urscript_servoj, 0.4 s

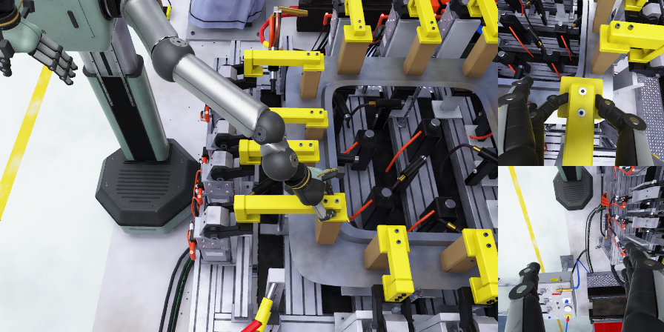R joints 159 -4 -115 86 -64 71 91, 404 74 1453, 0 0 -100, 0 100 0, 126, tips 0 -75 145, 23 74 147, 0 74 147, -23 74 147. L joints 105 21 110 38 44 41 8, 615 772 1228, 0 59 -81, 100 0 1, 31, tips 0 26 144, 23 -79 145, 0 -23 146, -23 -79 145. Torso joints 889. Camera 1070 581 2180, -50 -1 -86, -3 100 0
servoj([2.7815, -0.0669, -2.0082, 1.5019, -1.1213, 1.2389, 1.5846]) # right
rq_move(0) # right
set_thumb([0.000, -0.075, 0.145]) # right
set_index([0.023, 0.074, 0.147]) # right
set_middle([0.000, 0.074, 0.147]) # right
set_ring([-0.023, 0.074, 0.147]) # right
servoj([1.8287, 0.3645, 1.9217, 0.6625, 0.7595, 0.7189, 0.1389]) # left
rq_move(193) # left
set_thumb([0.000, 0.026, 0.144]) # left
set_index([0.023, -0.079, 0.145]) # left
set_middle([0.000, -0.023, 0.146]) # left
set_ring([-0.023, -0.079, 0.145]) # left
set_torso([0.889])

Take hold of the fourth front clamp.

servoj([2.7814, -0.0688, -2.0098, 1.4994, -1.1209, 1.2401, 1.5834]) # right
servoj([1.8049, 0.3709, 1.9251, 0.6504, 0.7440, 0.7073, 0.1416]) # left
rq_move(223) # left
set_thumb([0.000, -0.007, 0.129]) # left
set_middle([0.000, 0.024, 0.118]) # left
